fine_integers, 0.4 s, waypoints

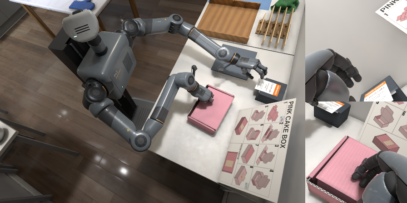R 555 38 894, -6 27 -96, 96 -23 -13, 53, tips 17 11 124, 27 83 125, 6 78 123, -13 40 67. L 806 200 930, 68 -16 -72, -70 16 -70, 39, tips 17 -19 124, 26 -75 125, 6 -75 124, -13 -41 66. Base. Camera 563 -433 1768, -28 37 -89, 93 32 -17
55546,3829,89370,-22795,-17609,-1746,5294,1691,1100,12391,2683,8295,12503,560,7794,12345,-1306,3983,6706,80625,20029,92994,-15862,19948,-8110,3943,1688,-1896,12371,2606,-7466,12466,560,-7512,12439,-1314,-4058,6630,0,0,0

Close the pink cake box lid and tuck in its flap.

55598,3719,89211,-22836,-17541,-1658,5165,1689,1389,12390,2683,8095,12503,560,7795,12487,-1321,3983,6715,80786,20093,92692,-15921,19855,-8037,3927,1688,-1995,12371,2635,-7481,12470,560,-7514,12435,-1338,-4094,6604,-2,0,0
